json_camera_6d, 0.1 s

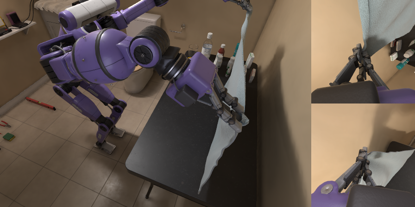R 184 29 402, 79 59 16, -49 45 75, 0. L 478 -495 903, 79 60 15, -48 45 75, 0. Camera 833, 0 -69 -72
{"right": {"position": [0.184, 0.029, 0.402], "rotation": [-0.375, 0.669, -0.642, -0.486, 0.448, 0.751], "gripper": 0.000}, "left": {"position": [0.478, -0.495, 0.903], "rotation": [-0.379, 0.667, -0.641, -0.484, 0.448, 0.752], "gripper": 0.000}}

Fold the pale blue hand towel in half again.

{"right": {"position": [0.183, 0.029, 0.402], "rotation": [-0.376, 0.668, -0.643, -0.485, 0.449, 0.750], "gripper": 0.001}, "left": {"position": [0.478, -0.496, 0.903], "rotation": [-0.379, 0.669, -0.639, -0.482, 0.447, 0.753], "gripper": 0.002}}
